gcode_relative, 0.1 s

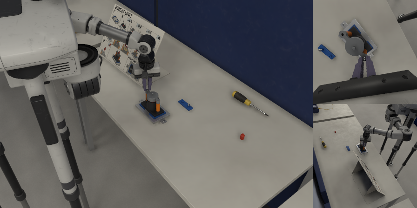R 524 186 114, 0 1 -100, -99 17 0, 10. Base. Camera 202 -870 988, 25 71 -66, 95 -33 0

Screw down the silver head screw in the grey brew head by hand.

G91 G1 X0.0 Y0.0 Z0.0 A-0.1 B-0.1 C-11.6 S0.0
